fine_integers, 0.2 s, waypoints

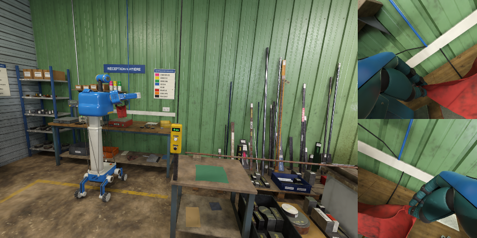R 616 -77 382, 16 29 -94, 98 -13 13, 0, tips 15 41 123, 21 54 125, 4 53 124. L 614 104 352, 26 -4 -96, -96 -15 -25, 0, tips 15 -41 125, 24 -49 125, 4 -47 126. Base. Camera -1911 -1379 653, 98 13 -18, 14 -99 4
61599,-7700,38210,-22349,-19961,-4797,0,1522,4131,12336,2122,5444,12487,395,5255,12363,61432,10375,35194,-22548,19470,-3404,0,1476,-4063,12484,2386,-4944,12546,388,-4700,12555,0,0,0

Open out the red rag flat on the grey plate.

61328,-7683,37479,-21577,-20518,-5185,58,1673,5350,11878,2032,4472,12101,420,5089,12274,61206,10510,35928,-21879,20083,-2300,0,1657,-5833,11816,1970,-3722,12013,459,-4119,12260,1,4,0
